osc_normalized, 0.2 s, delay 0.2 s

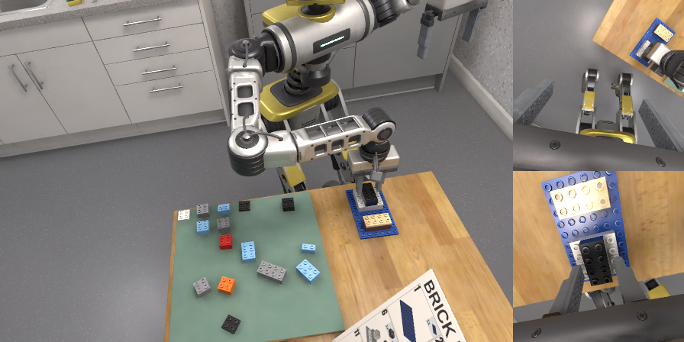R 395 -87 65, 0 0 -100, -42 -91 0, 39. L 370 105 386, 0 0 -100, -9 -100 0, 110. Base. Camera 851 -563 823, -65 25 -72, 48 87 -13

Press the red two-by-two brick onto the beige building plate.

[-0.062, -0.274, 0.023, 0.000, 0.000, 0.000, 0.16, 0.000, 0.000, 0.000, 0.000, 0.000, 0.000, -1.00, 0.000, 0.000, 0.000]
